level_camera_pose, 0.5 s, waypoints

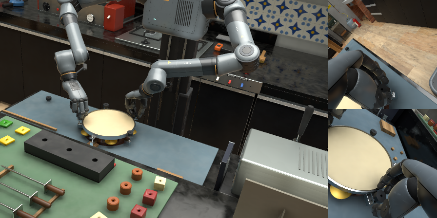R -249 736 1226, 0 100 1, 62 1 -78, 31, tips 17 23 123, 26 71 125, 6 71 125, -13 40 66. L -18 737 1284, 2 100 -1, 76 -3 -65, 17, tips 18 -28 123, 25 -60 124, 6 -63 124, -13 -40 60. Base. Camera 815, 7 48 88, 99 -14 0
R438684557500600501562501422031t500500500i500500500m500500500r500500500 L496684571502600499576497435017t500500500i500500500m500500500r500500500 B500500500

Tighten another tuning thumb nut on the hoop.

R438683556500600501600500505031m500499500 L496684570501600499479500402002t499491498i500503499m500505498r500499498
